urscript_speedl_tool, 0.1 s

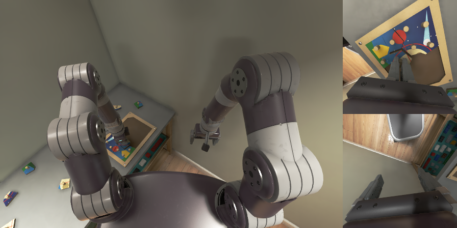R 147 681 306, 0 100 0, -100 0 6, 94. L -257 798 359, 0 100 -1, -31 1 95, 11. Base. Camera 1604, 0 83 56, 100 0 0

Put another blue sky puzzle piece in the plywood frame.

speedl(in_tool([0.000, 0.000, 0.000, 0.00, 0.00, 0.00]), a=5) # right
rq_move(0) # right
speedl(in_tool([0.004, 0.001, 0.020, 0.00, 0.00, 0.00]), a=5) # left
rq_move(255) # left
set_base([0.000, 0.000, 0.00])
